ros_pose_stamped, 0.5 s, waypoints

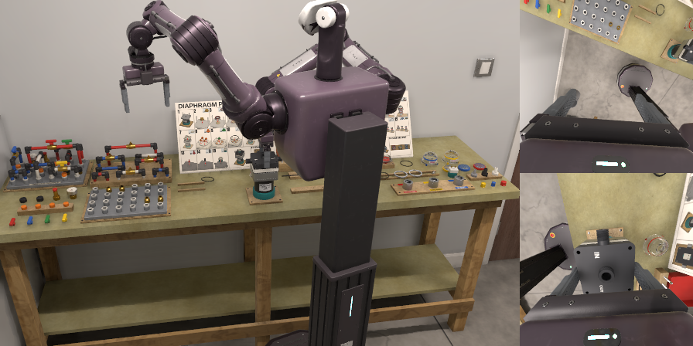R 430 24 169, 0 0 -100, 97 -26 0, 96. L 314 466 496, 0 0 -100, 0 -100 0, 110. Base. Camera -1135 756 1064, 80 -36 -49, -41 -91 0
right_pose: {position: {x: 0.4296, y: 0.0235, z: 0.1689}, orientation: {x: 0.793, y: 0.609, z: 0.000, w: 0.002}}
right_gripper: {position: 0.0955}
left_pose: {position: {x: 0.3141, y: 0.4664, z: 0.4964}, orientation: {x: 1.000, y: 0.000, z: -0.001, w: 0.001}}
left_gripper: {position: 0.1100}
base: {forward: 0.0000, left: 0.0000, turn_left: 0.000}

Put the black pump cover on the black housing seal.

right_pose: {position: {x: 0.4291, y: 0.0237, z: 0.1640}, orientation: {x: 0.793, y: 0.609, z: 0.000, w: 0.002}}
right_gripper: {position: 0.1055}
left_pose: {position: {x: 0.3140, y: 0.4668, z: 0.4964}, orientation: {x: 1.000, y: 0.000, z: -0.001, w: 0.001}}
base: {forward: 0.0000, left: -0.0002, turn_left: 0.000}
